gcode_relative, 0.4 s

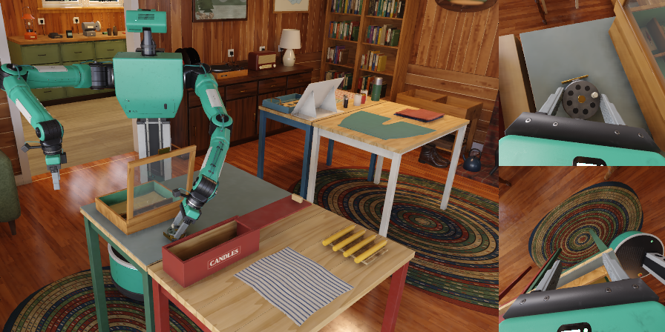R 634 -334 963, 0 0 -100, -98 -21 0, 80. L 781 113 807, 6 -54 -84, -99 -12 0, 70. Base. Camera 2232 126 1696, -90 16 -39, 16 99 4

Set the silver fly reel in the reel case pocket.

T2 G91 G1 X-3.6 Y17.6 Z34.9 A0.0 B-0.2 C0.3 S60.7
